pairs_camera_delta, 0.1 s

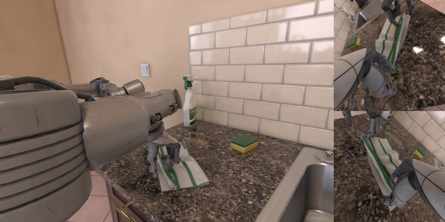R -14 188 598, -5 99 16, 69 -9 72, 28, tips 14 20 134, 16 82 136, 6 47 80, -11 43 71. L -71 131 821, -6 93 37, -83 -26 50, 49, tips 13 -18 134, 25 -84 135, 6 -84 135, -11 -84 131. Camera 1284, -7 -96 -28

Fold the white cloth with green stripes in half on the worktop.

R: position x=+4 y=+3 z=-13 rotation rx=-0.1 ry=+0.0 rz=+0.1 grip=-1 thumb thumb_x=+0 thumb_y=+0 thumb_z=+0 index index_x=+0 index_y=-1 index_z=+0 middle middle_x=+0 middle_y=+0 middle_z=+0 ring ring_x=+0 ring_y=+0 ring_z=+0 | L: position x=-1 y=+3 z=+1 rotation rx=+0.3 ry=-0.1 rz=+0.5 grip=+1 thumb thumb_x=+0 thumb_y=+0 thumb_z=+0 index index_x=+0 index_y=+0 index_z=+0 middle middle_x=+0 middle_y=+0 middle_z=+0 ring ring_x=+0 ring_y=+0 ring_z=+0
